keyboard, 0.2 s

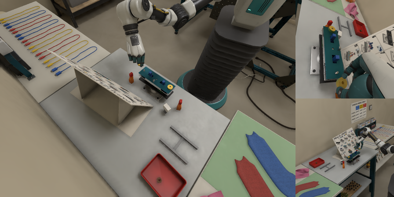R -29 500 495, 2 100 1, 29 0 -96, 9, tips 15 30 124, 16 63 125, 7 44 64, -10 41 57, -22 41 52. Base. Camera 630, 2 87 50, 100 -2 0

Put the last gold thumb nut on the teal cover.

> d11 r6 s15 q2 x9 middle 0 1 -1 ring 0 1 -1 little 0 1 -1
